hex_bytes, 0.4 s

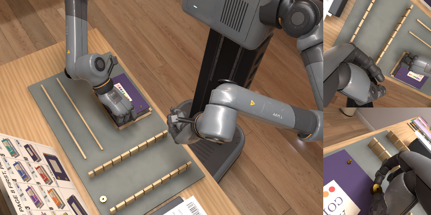R -62 1048 657, 2 100 -2, 76 -2 -65, 5, tips 17 30 107, 25 59 109, 6 45 63, -14 43 56. L 86 834 537, -30 36 88, 6 -92 39, 5, tips 17 -36 124, 24 -58 124, 6 -58 124, -14 -58 121. Camera 1091, 5 83 56, 100 -6 0

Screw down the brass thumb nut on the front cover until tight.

8037EA8007FC7F8B65FFF7F77B48278008418278008008008008008008008007FF800800800F17800800800800800800800800800800800800
